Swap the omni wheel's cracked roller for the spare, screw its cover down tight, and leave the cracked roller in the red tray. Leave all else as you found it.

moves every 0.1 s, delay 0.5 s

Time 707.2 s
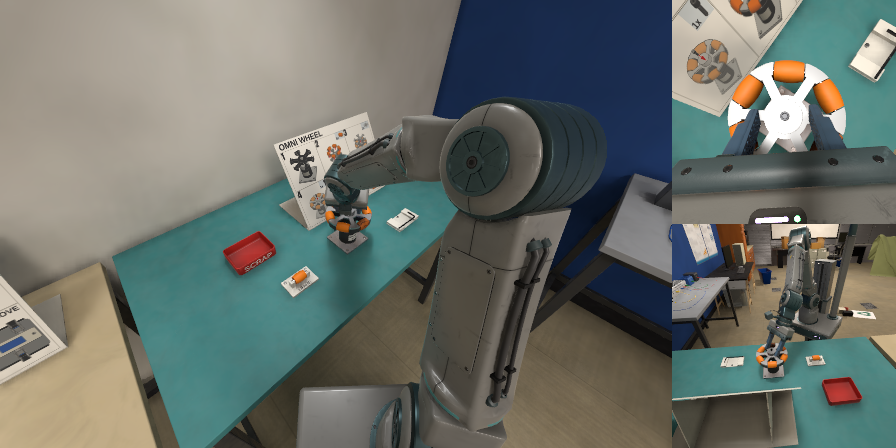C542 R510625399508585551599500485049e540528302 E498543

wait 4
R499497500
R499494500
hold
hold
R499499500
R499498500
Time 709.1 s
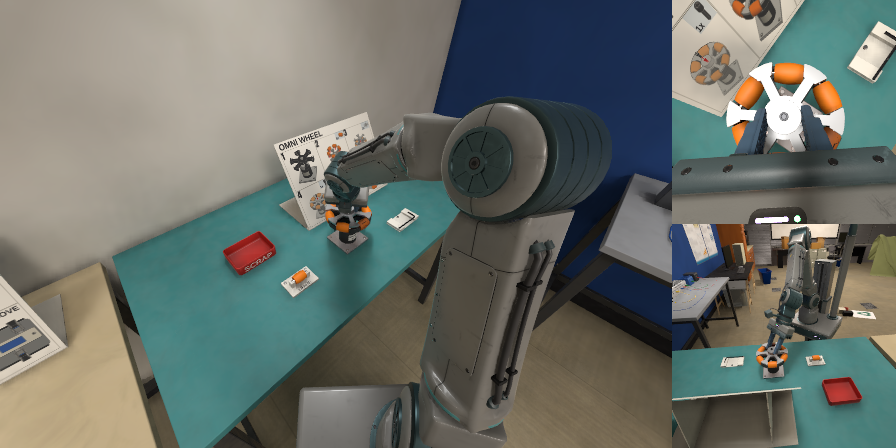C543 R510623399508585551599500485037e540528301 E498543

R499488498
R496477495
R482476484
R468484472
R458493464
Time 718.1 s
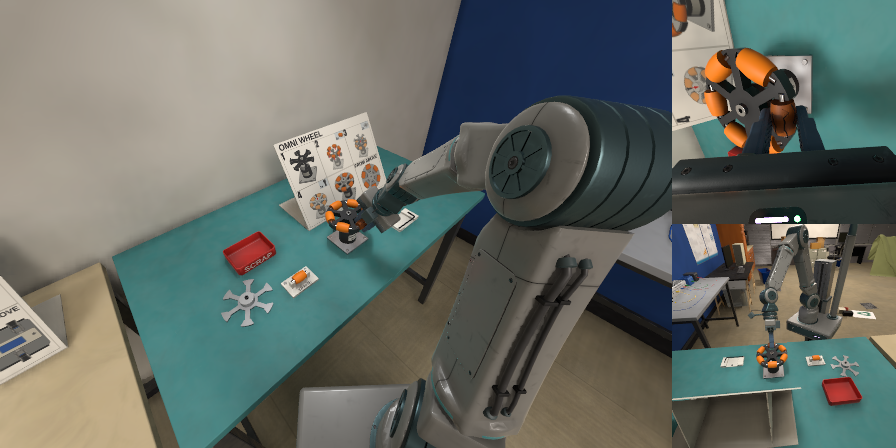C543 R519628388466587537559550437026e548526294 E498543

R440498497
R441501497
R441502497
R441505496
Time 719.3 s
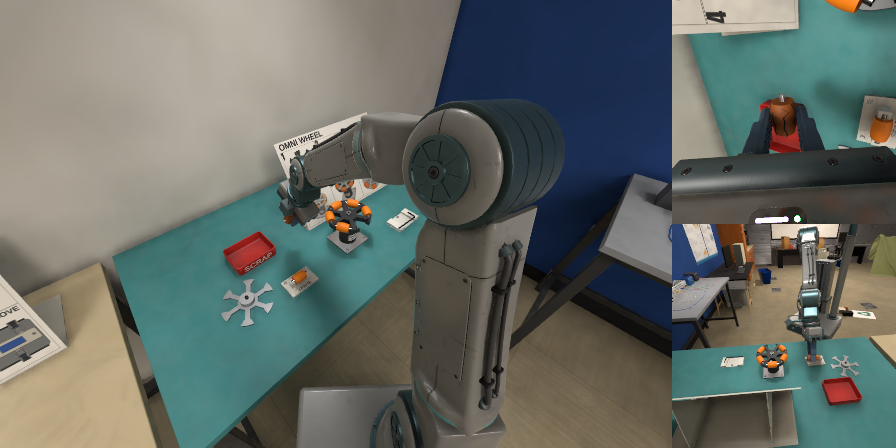C543 R463624385467588535561548437026e528529302 E498543

R461518498
R477510499
R491503499
hold
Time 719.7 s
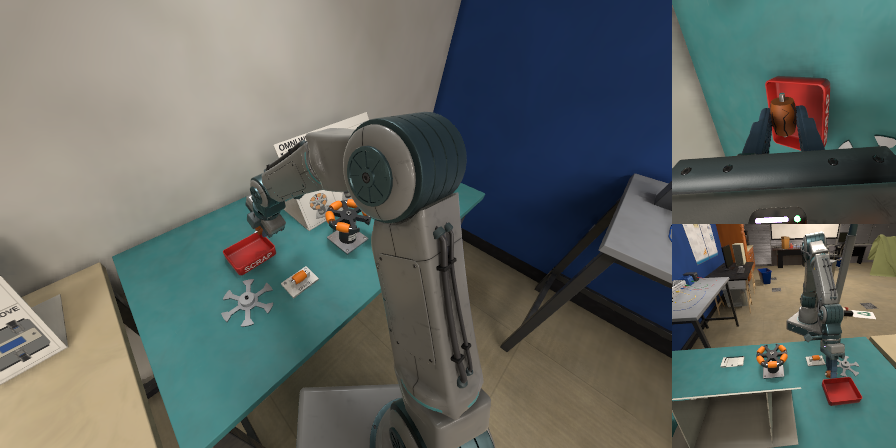C542 R442634383467588534561547437026e514535310 E498543

hold
hold
R501517498494501494500e489510507
R502534496489501489500e480520516
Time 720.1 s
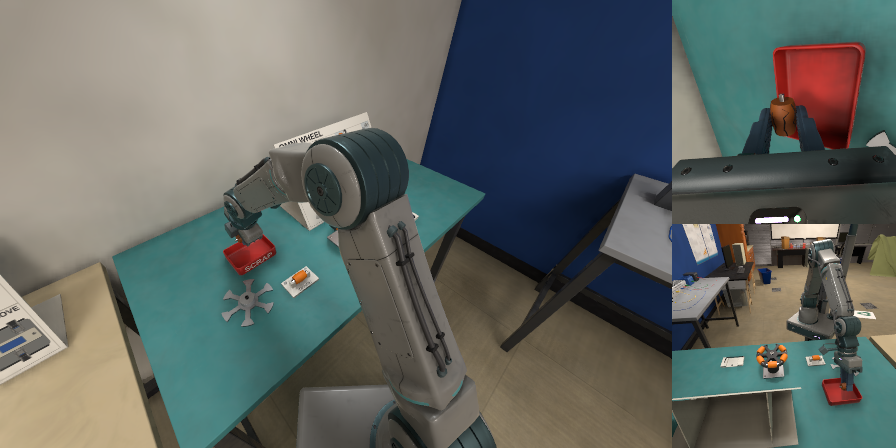C542 R431639383467588534561547437026e506540313 E498543

R501540495487501488500
R501530496490501490500
R502516497
R500506499498500498500
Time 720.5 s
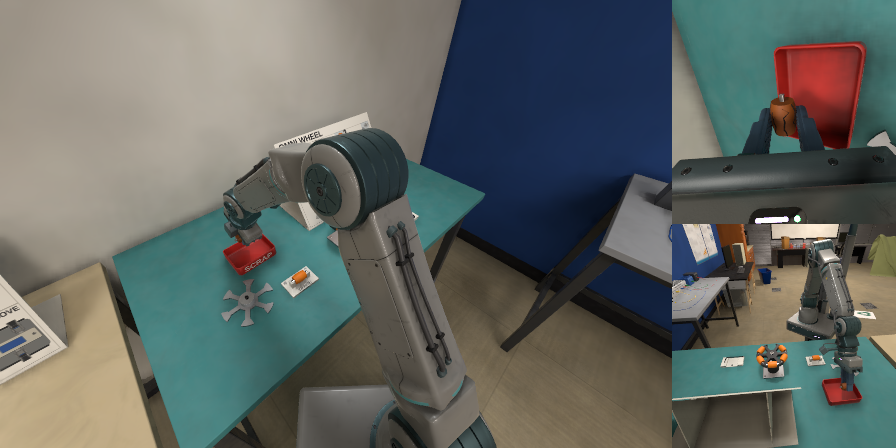C542 R431640383469589532562545435026e504541314 E498543

R500500500
hold
hold
hold
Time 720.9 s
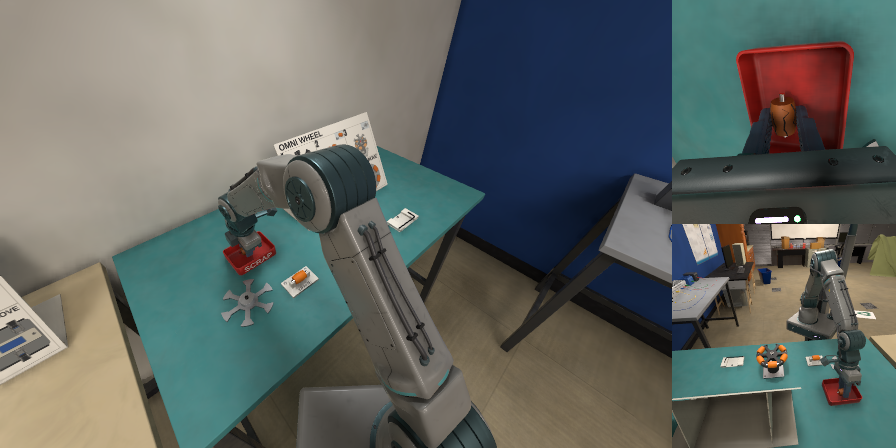C543 R432653381482597519566526430026e498549320 E498543

R500499500500500500514
R500500500500500500507
R500500500
hold
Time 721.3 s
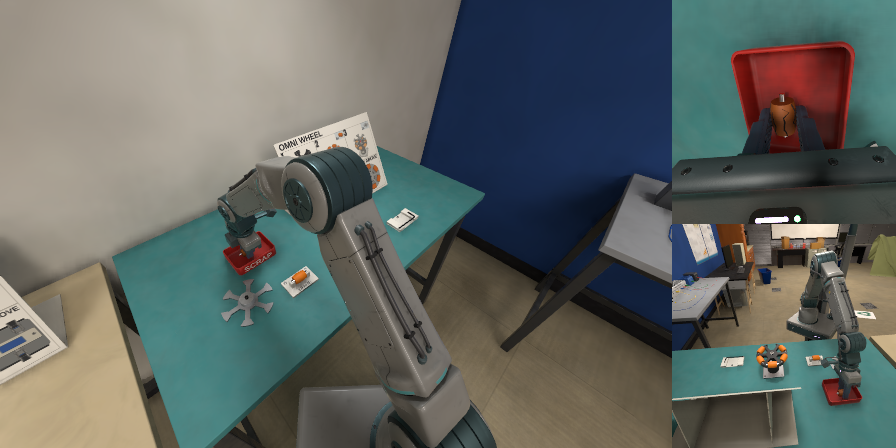C543 R432653381482597519566526430026e498549320 E498543

hold
hold
hold
hold
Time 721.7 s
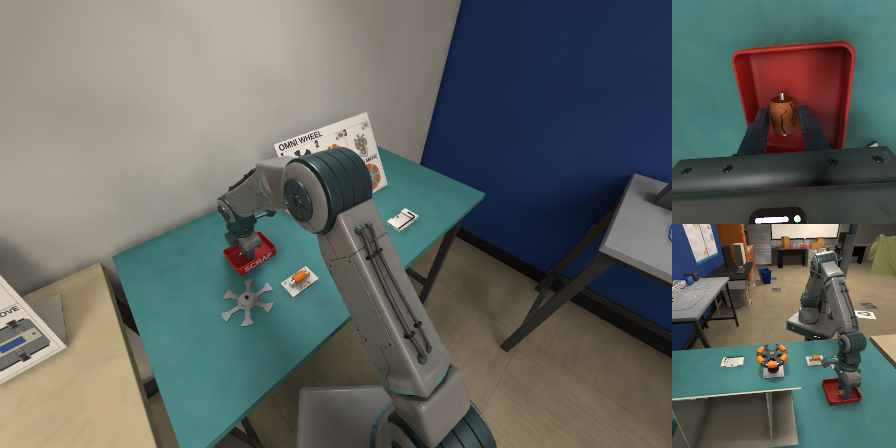C542 R432653381482597519566526430033e498549320 E498543

R501497500
R502485498
R504471496
R507458494
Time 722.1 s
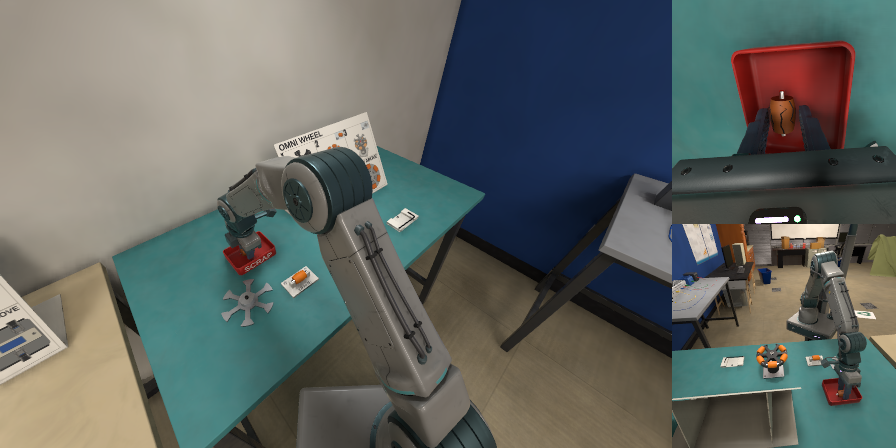C542 R432653381482597519566526430033e498549320 E498543

R512455492501500501504
R525468486
R538485478502500502504
R546498474502501502500
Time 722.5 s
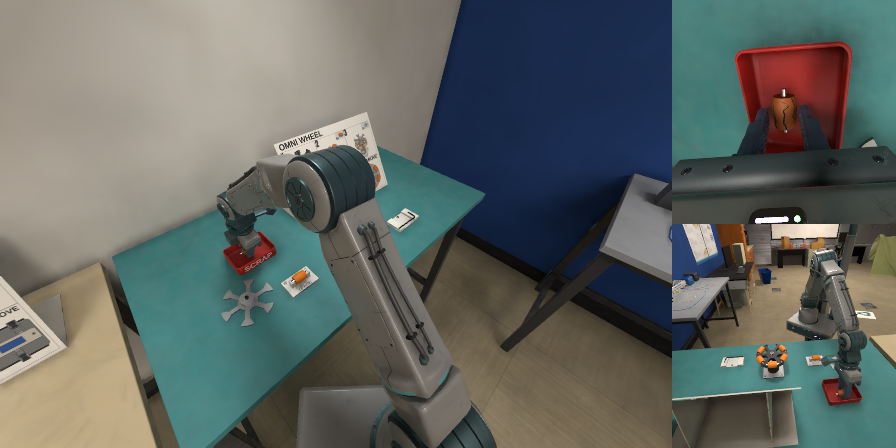C543 R432648380482597519566526430033e500546318 E498543

R547501472503501502503
R547503472502500502500
R547504473502500502500
R546509474502501502500
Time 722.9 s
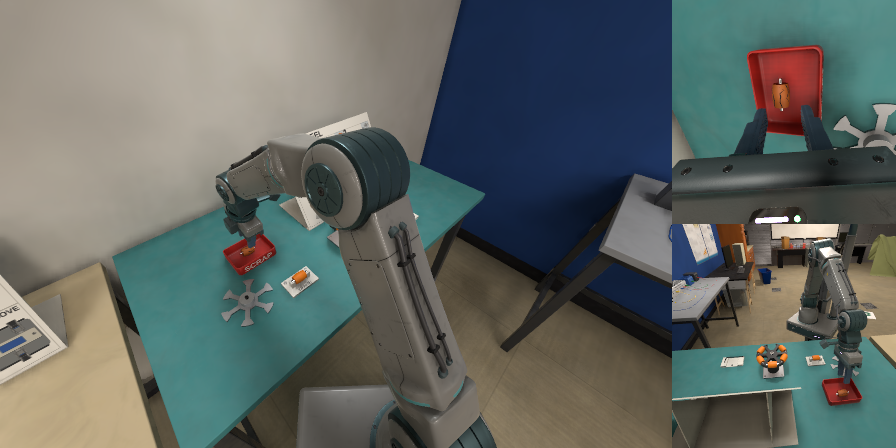C543 R441635375481596521566528430041e509536309 E498543

R543514475
R536518479
R527517484
R515512491
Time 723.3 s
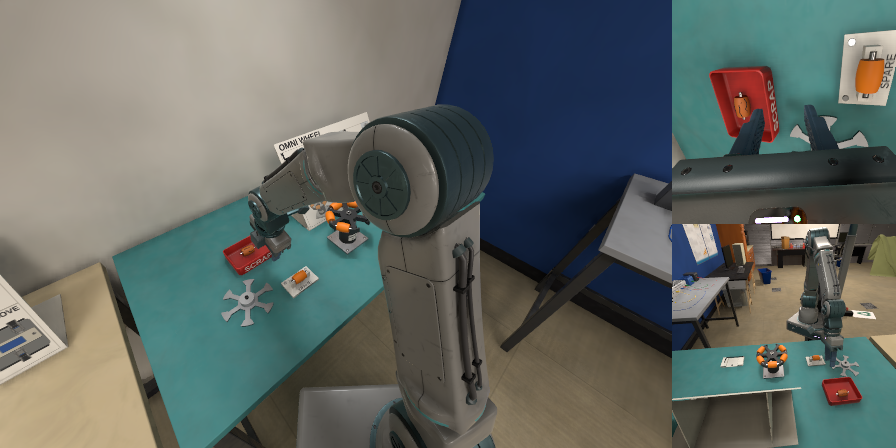C542 R460635364477594524564533431044e521528297 E498543

hold
R501500500
hold
hold
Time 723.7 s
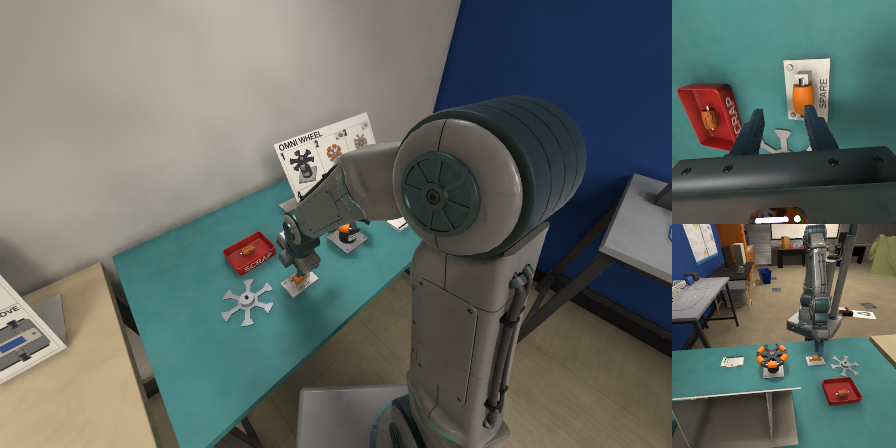C542 R475642355477594526563535431044e527525290 E498543

R499511501500499500491
R498521502
R497523503499499500500
R497516503
R498508502
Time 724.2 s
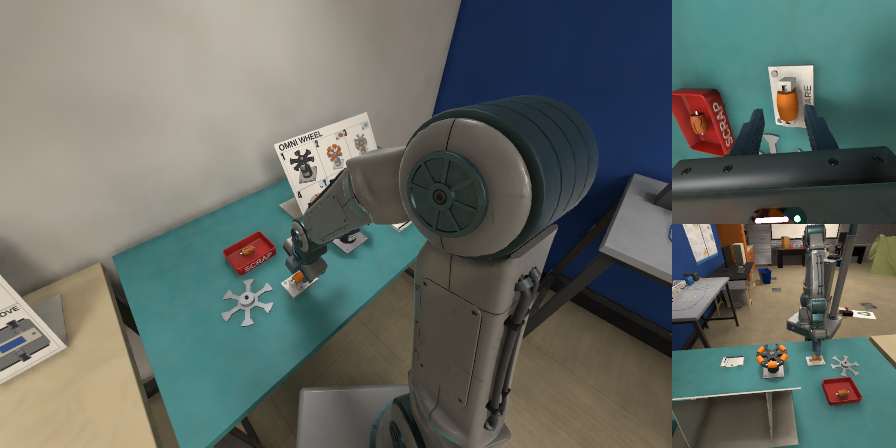C542 R476643354477594526563534431044e528525290 E498543

hold
R500500500
R500500500500500500465
R500500500
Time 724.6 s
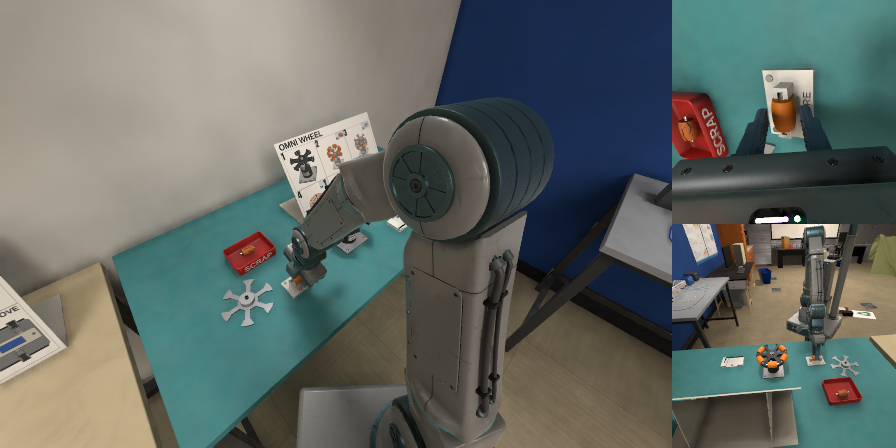C543 R475650355477594525564534431035e525527297 E498543

hold
hold
hold
hold
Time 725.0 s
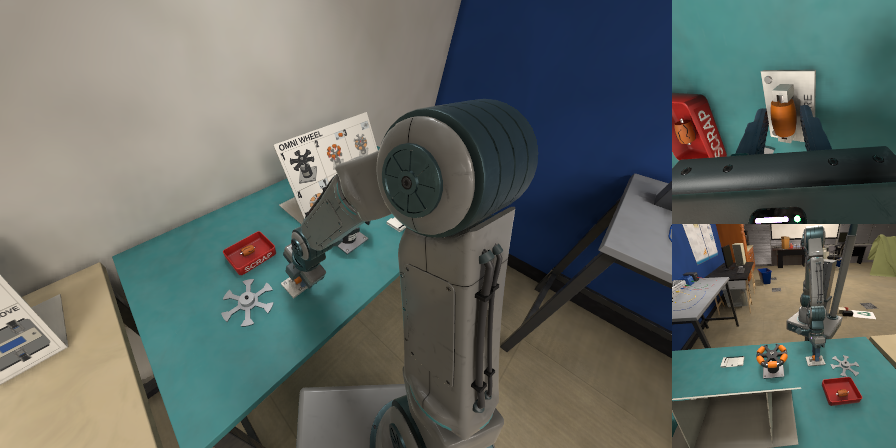C542 R475651355477594525564534431031e525527298 E498543

R501494500
R501486500
R503475501501500500500
R506466504
R510458508502500501500
R515453511502500502500
R520454514502500503500
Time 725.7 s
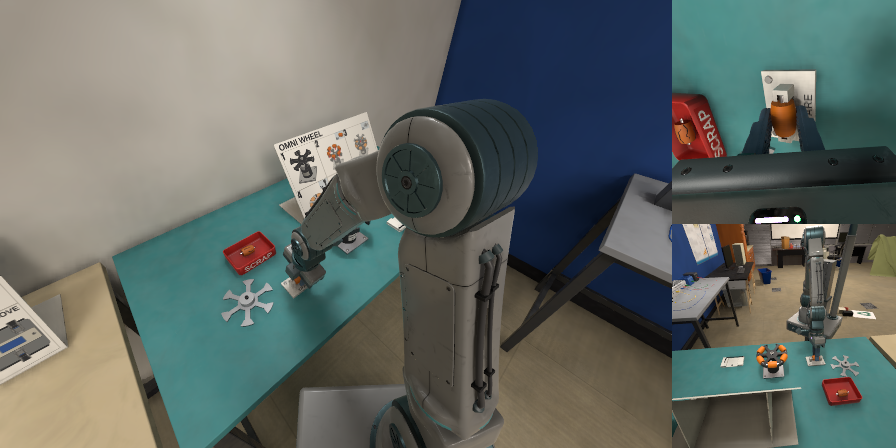C543 R475650355476594525564534431026e526527296 E498543

R524458517502500503500
R530468523503500503500
R536478527503500502500
R541489530503500502500
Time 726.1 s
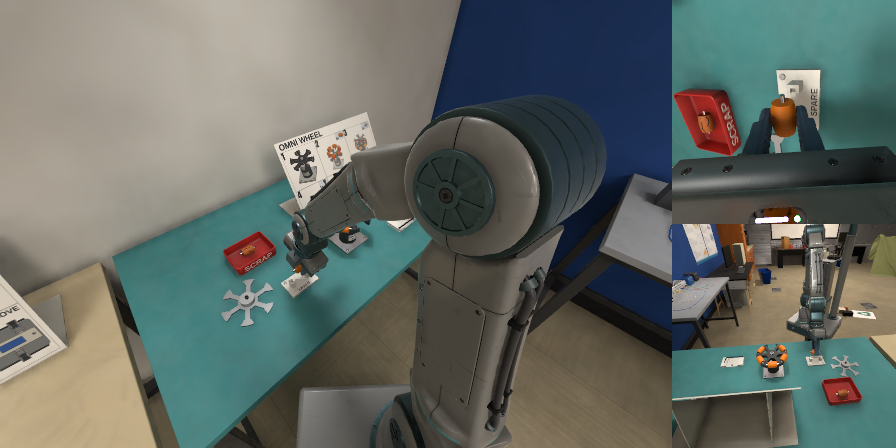C543 R478636357476593527564536432026e531523284 E498543

R543496531503500503500
R543500531503500503500
R543501530503500503500
R541504529503500502500
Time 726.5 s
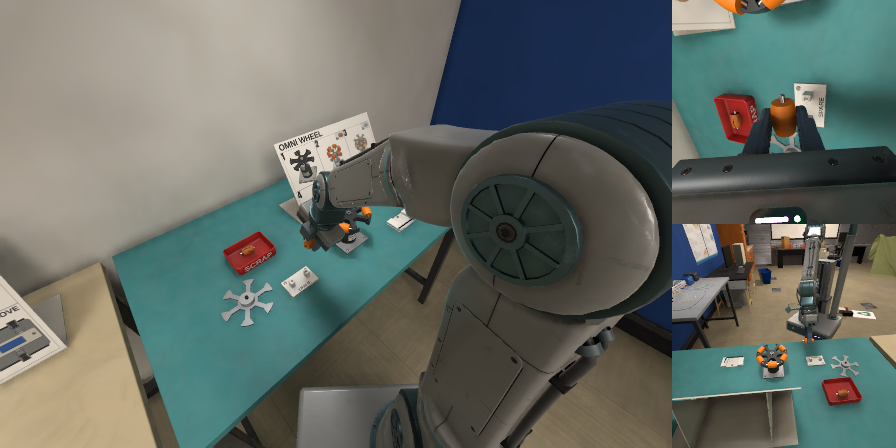C542 R489620365472591530562541433026e534522278 E498543

R538509527503500502500
R527516520
R516520512
R506514504
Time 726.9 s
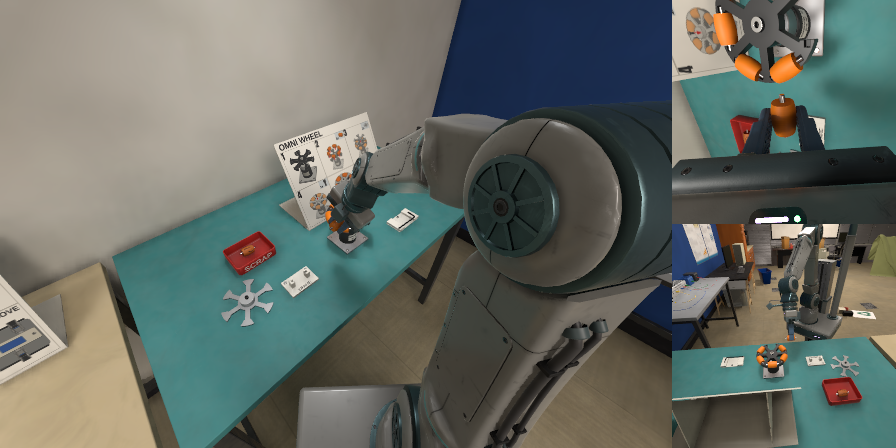C542 R505618378468589533560546435026e538523283 E498543

hold
hold
hold
hold
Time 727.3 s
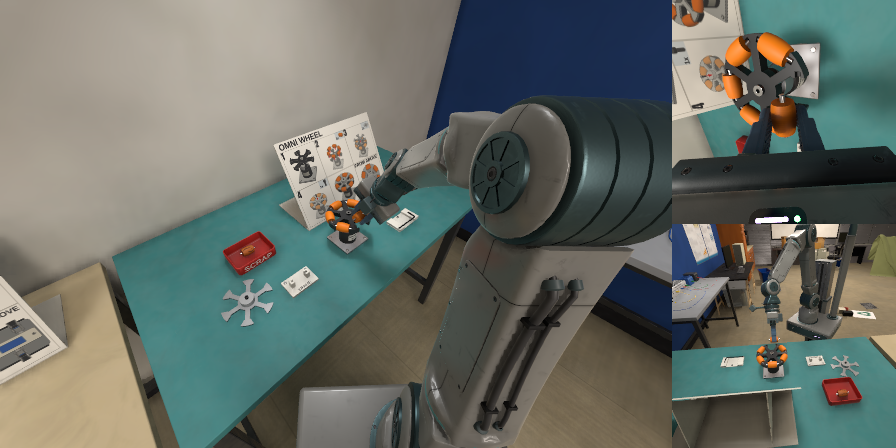C543 R518623387466587536559549436026e542525292 E498543

R500500500
hold
hold
R499500500
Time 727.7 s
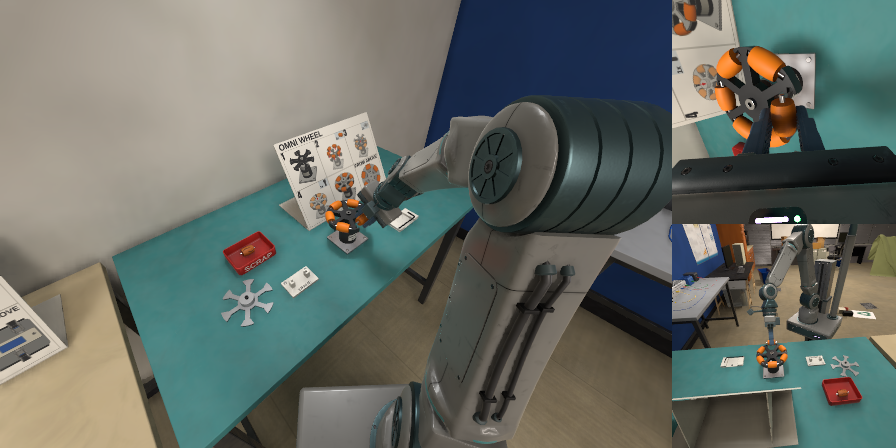C542 R519625388466587536559549436026e542525293 E498543

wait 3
R501500500
R501502501501501500500
R501504501
R501505500500501500500
R501505500
R501505500
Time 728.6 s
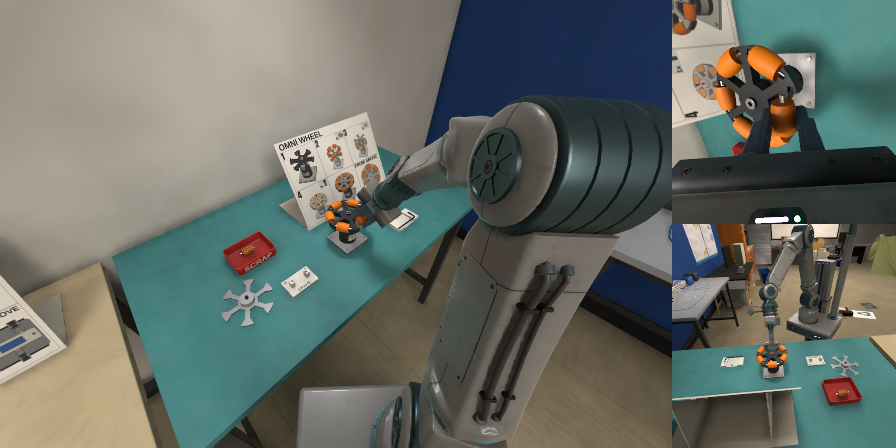C542 R519626388466587536559549436026e542525293 E498543

R500506500
R500506500
R500505500
R500505500
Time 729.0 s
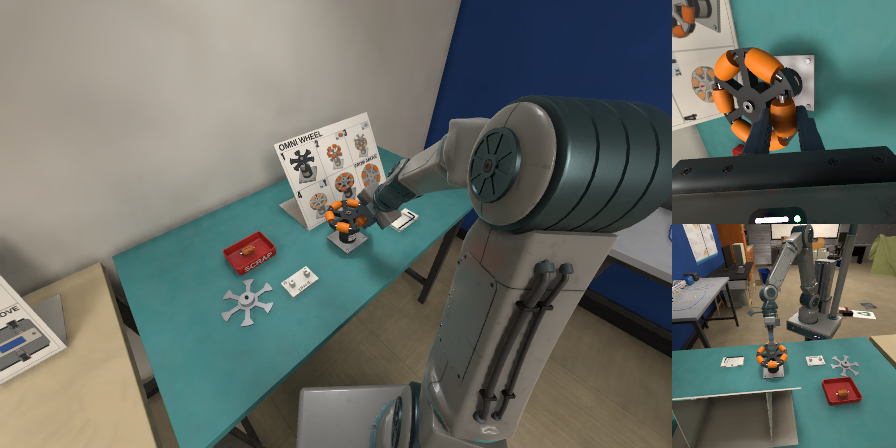C542 R520627388467587537558550436026e543525294 E498543

R500505500
hold
R500500500
hold
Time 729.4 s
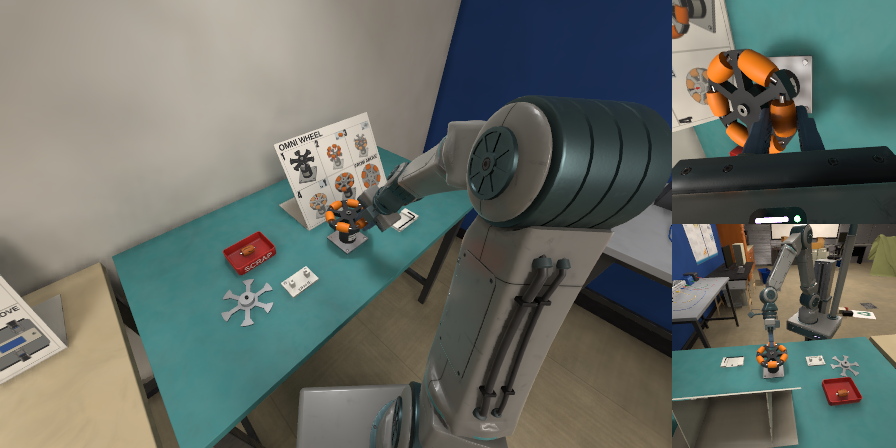C543 R520630388467587537559550436026e543526295 E498543

hold
hold
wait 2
R500500500500500500514
R500500500500500500510
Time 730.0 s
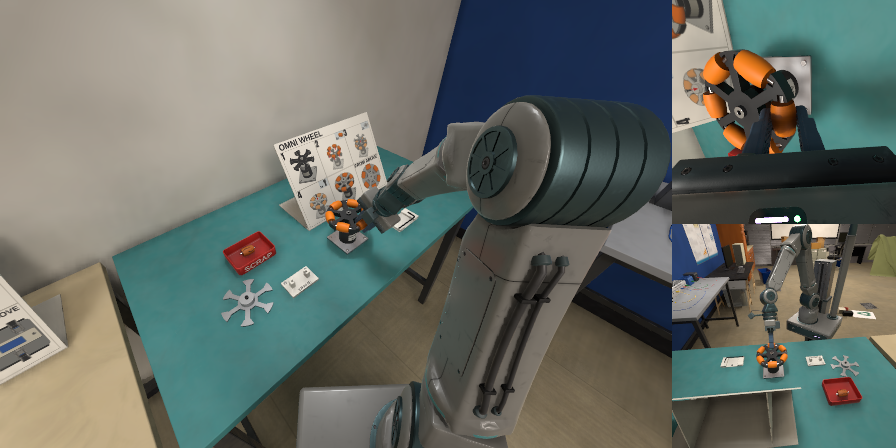C542 R520631388467587537558550436026e543526296 E498543

hold
hold
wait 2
R500489495501500499500
R498478489501499498500
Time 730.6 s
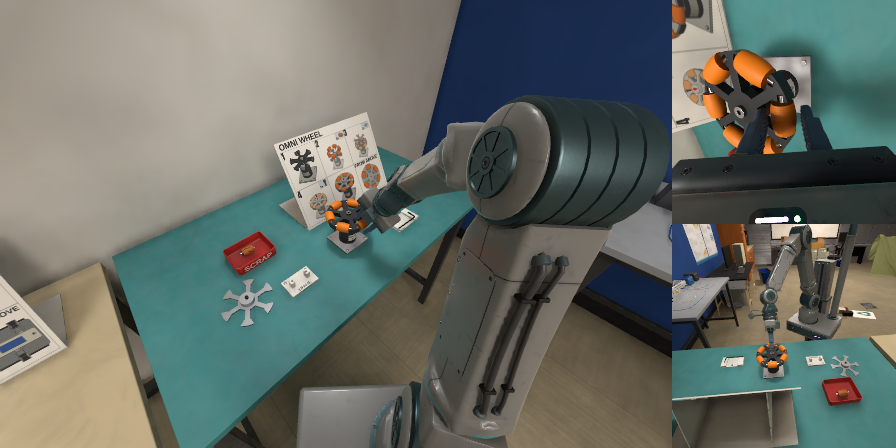C542 R520631388467587537558550436036e543526296 E498543

R485471482503496494500
R471473478504493491503
R459481476505492490500
R456489474504493491506
R454497474504494491500
R453500474503494491504
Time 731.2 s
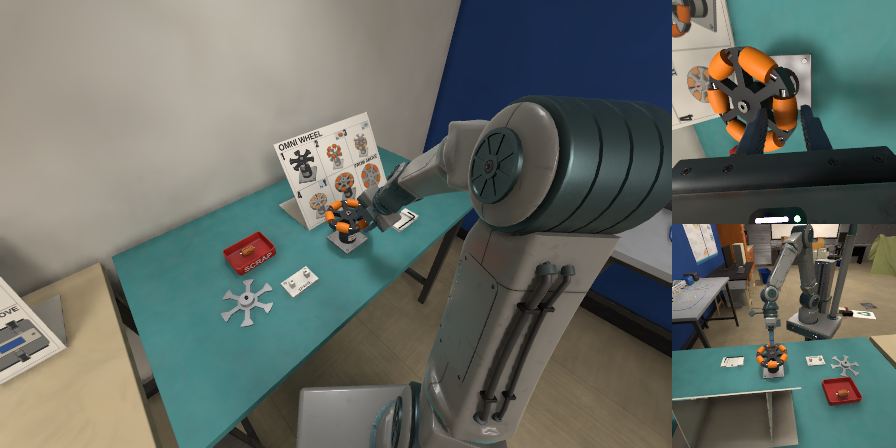C542 R519625385468587537560549437036e540524288 E498543

R453501473503494492500
R454501473503494492503
R453501473503494492500
R453502473503494492504
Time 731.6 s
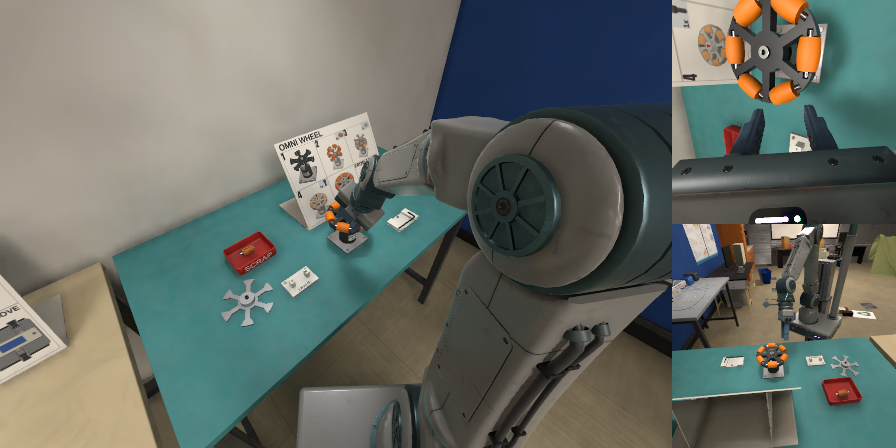C542 R503618375476588540572544447044e535522277 E498543

R453502474503494492500
R454502474503494491503
R453503474503494491500
R455507474502494491500
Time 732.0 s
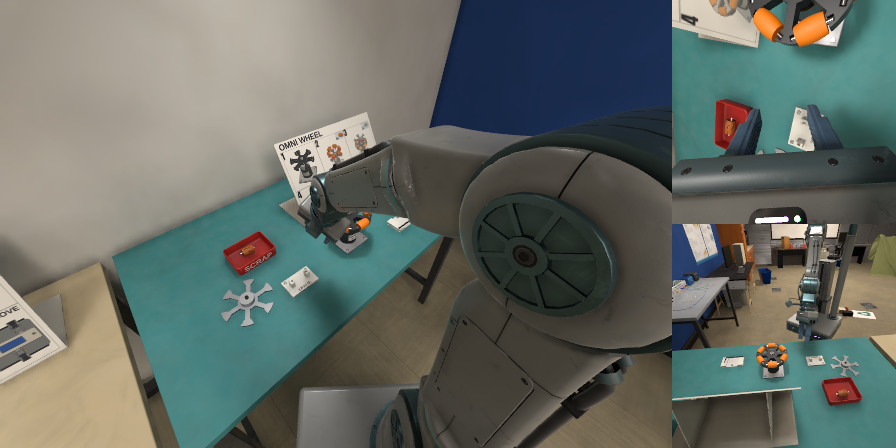C542 R484619365483589542582537455051e532521274 E498543

R458517476502493490500
R463528479502492488500
R470539483503491487500
R476544487503491488503
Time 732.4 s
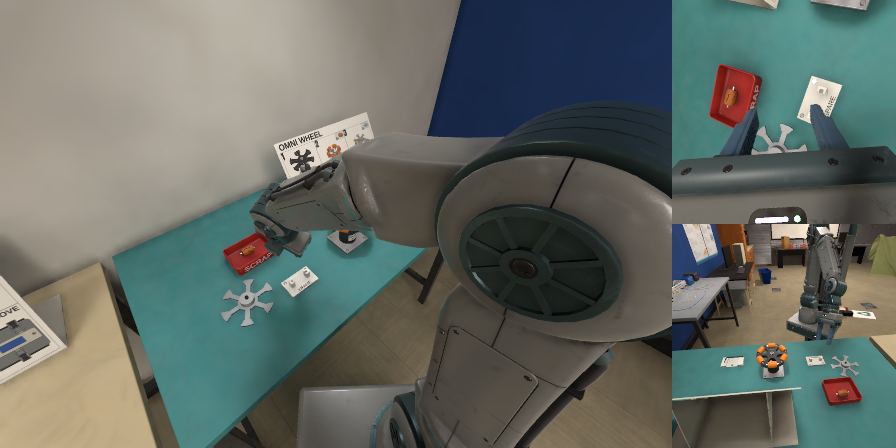C542 R466619354490589545589528464058e528522279 E498543

R482542490502492489500
R487535492501494491500
R493521495501497494500
hold
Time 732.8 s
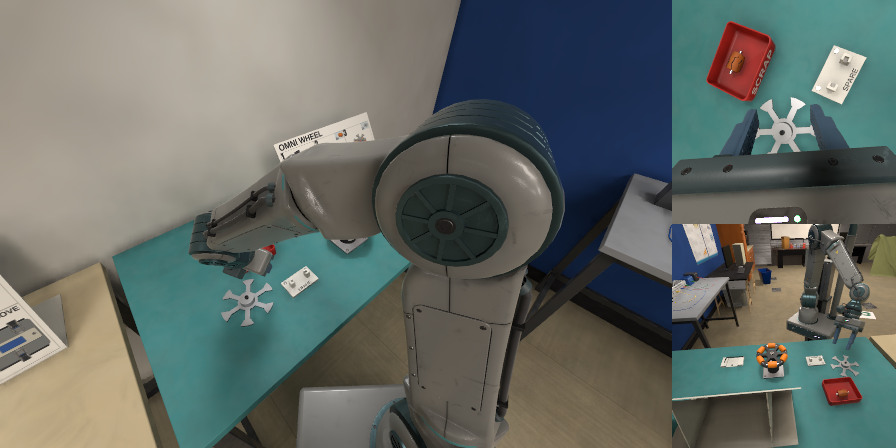C542 R450628345499588547596514474058e516527292 E498543

R500500500500500500500
hold
R500500500
hold
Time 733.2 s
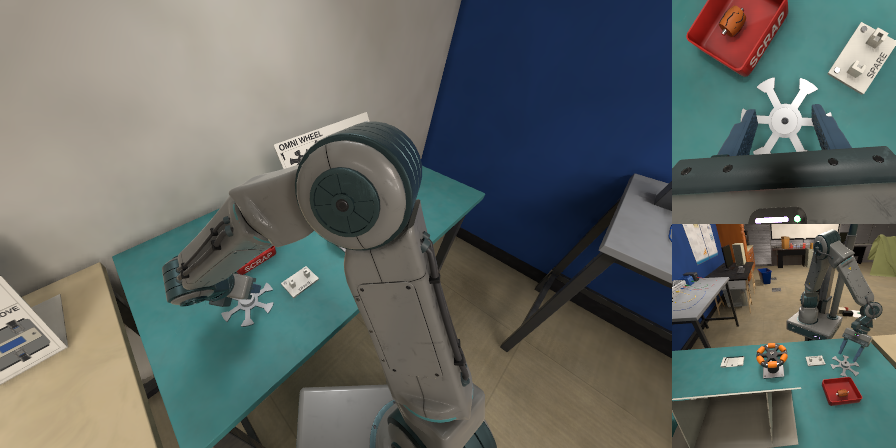C543 R443643341507586550599501485061e504534301 E498543

hold
R501511500500500500492
R501522500
R500525500
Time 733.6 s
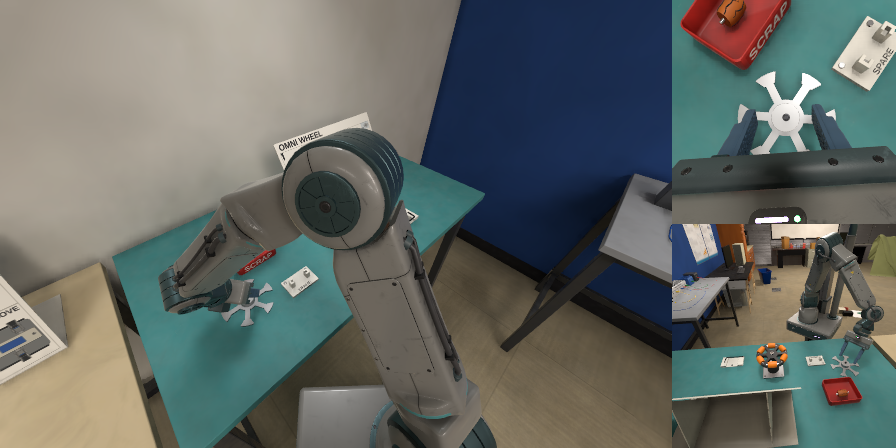C542 R442644340508586550599500485061e503535301 E498543

R499518500
R500509500
R501503500
hold
R500499499500500500460
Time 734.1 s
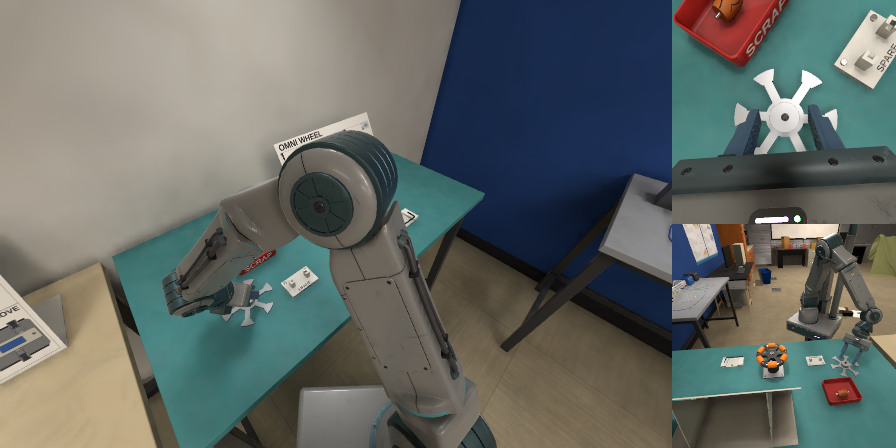C543 R443649340508586550599500485053e500537304 E498543

R500500500500500500460
R500500500500500500463
hold
hold
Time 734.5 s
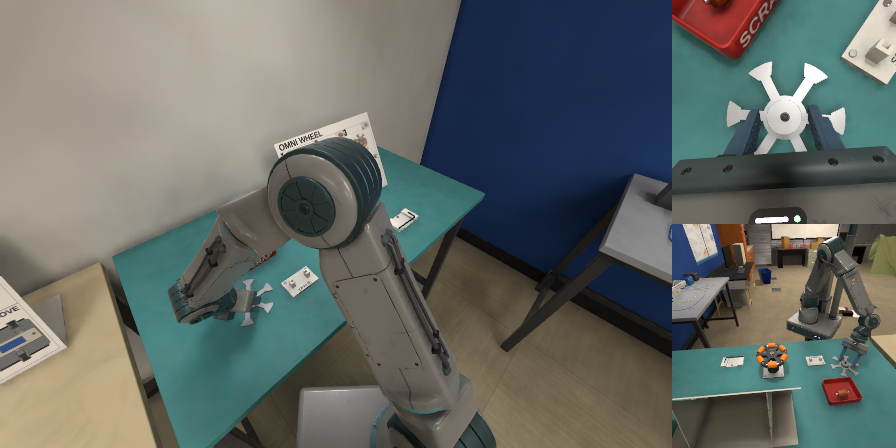C543 R443653340508586550599500485053e499538304 E498543

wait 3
R500485500
R501468500
R502453501
R503447502
R503444503
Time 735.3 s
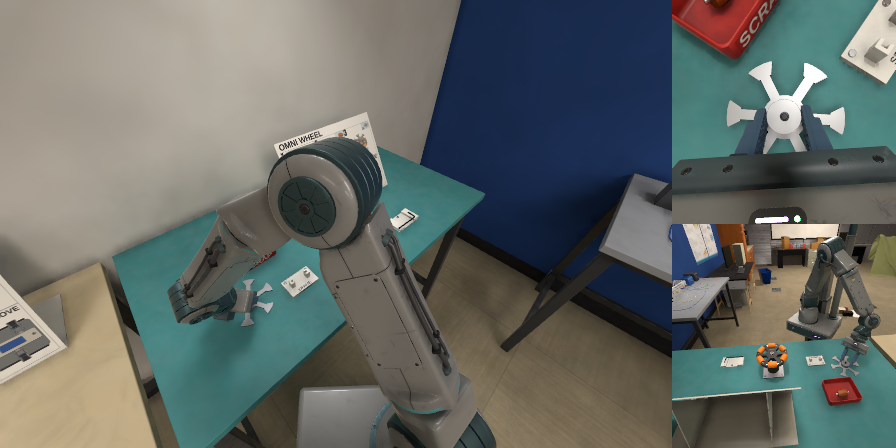C542 R443653340508586550599500485037e499538304 E498543

R505444503
R514452511
R524462520
R535477530
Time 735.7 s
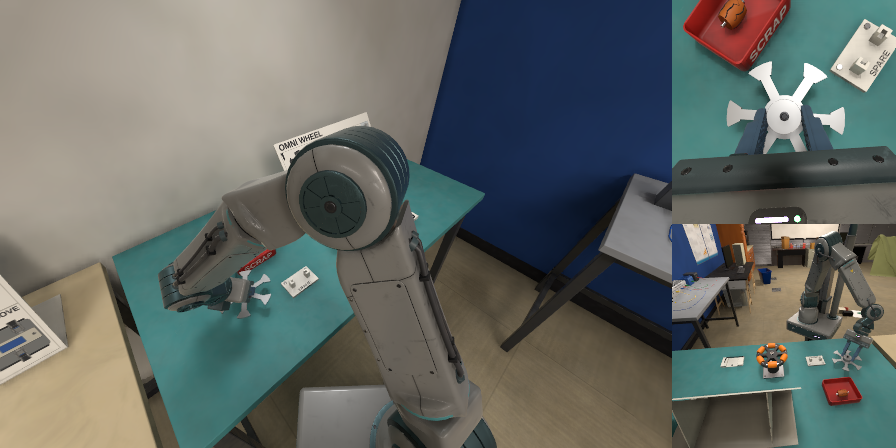C543 R443637341508586550599500485037e507532298 E498543

R540490534
R543498537
R543499537
R543498537
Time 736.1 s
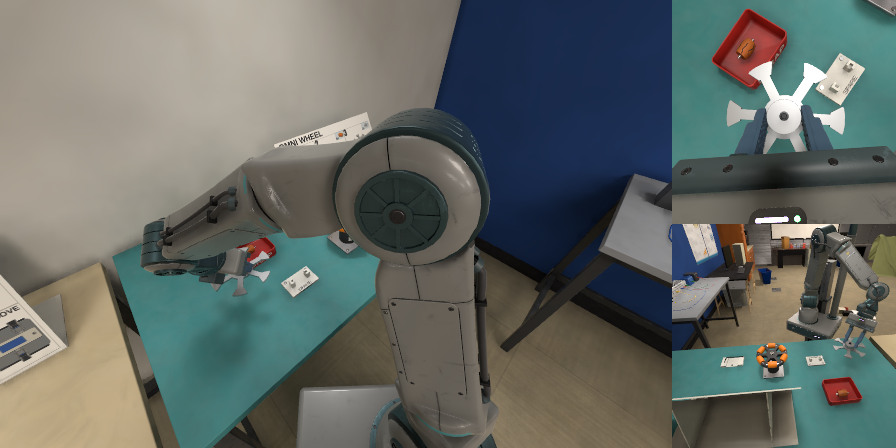C542 R448618345507586550599500485037e518526289 E498543

R543499536
R543499536
R543499536
R543499536501501499500
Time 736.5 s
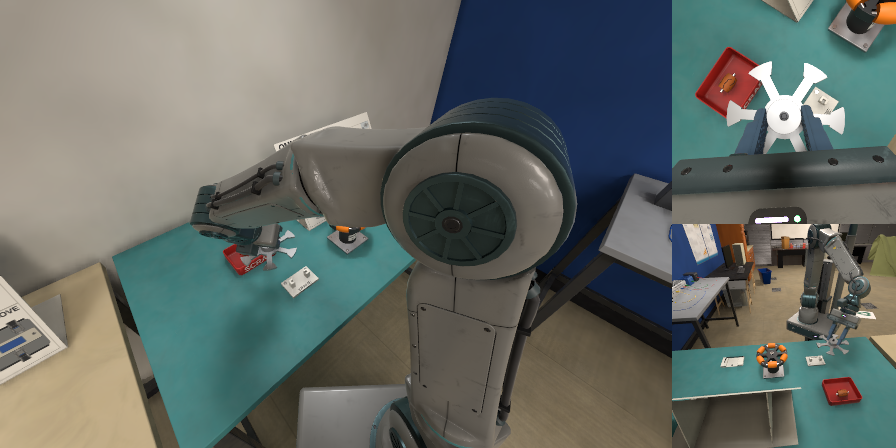C542 R465615359507586550599500485037e525524285 E498543

R543499537
R543499536
R543499536
R542500536
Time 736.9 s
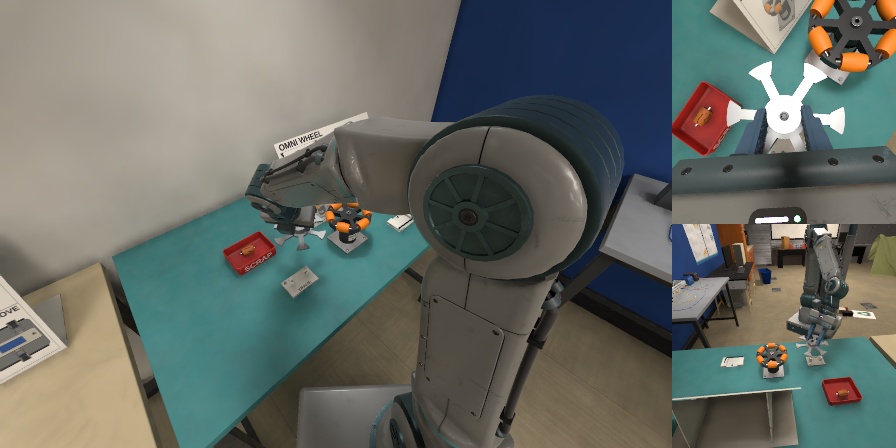C542 R482615374507587550599500485037e529523285 E498543

R539504533
R528511524
R516518513
R505517504500500500500
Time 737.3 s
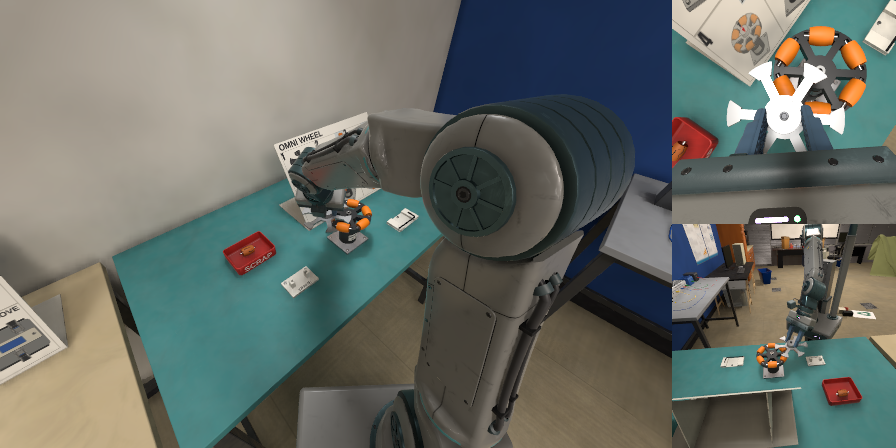C542 R499615388508586550599500484037e532524290 E498543

R500513501
R500506499
hold
hold
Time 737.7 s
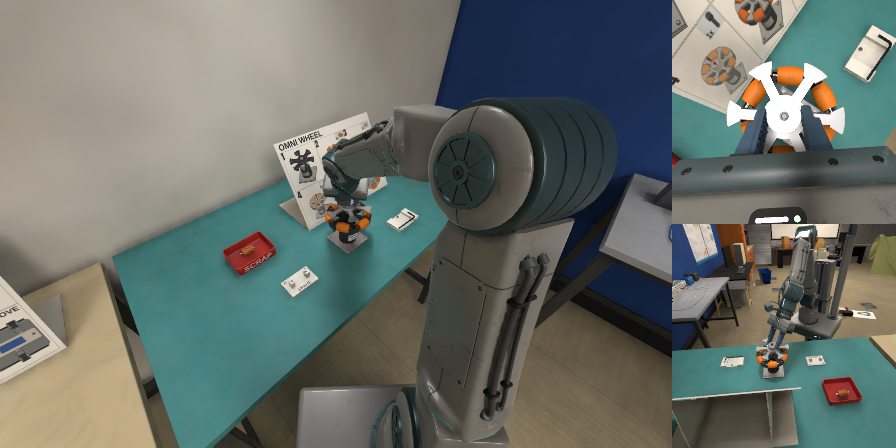C543 R511619399508586550599500484037e535526297 E498543

hold
R500500500
R500501499
R499503499
